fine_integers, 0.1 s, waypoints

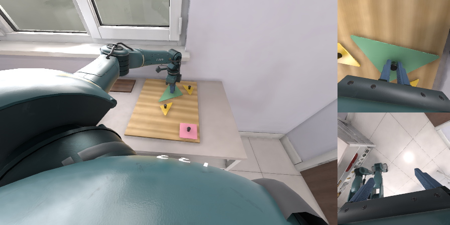R 287 -385 310, 0 0 -100, 0 -100 0, 110. L 563 415 31, 0 1 -100, 95 32 0, 17. Base. Head 40 50. Camera 88 50 526, 49 41 -77, 64 -77 0
28747,-38512,30957,-31415,1,2,11000,56258,41478,3121,-18287,-25484,-73,1663,0,0,0,6972,8724

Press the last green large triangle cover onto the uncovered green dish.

28741,-38517,30959,-31415,1,1,11000,56258,41478,5121,-18287,-25493,-73,0,27,-35,0,6852,8707
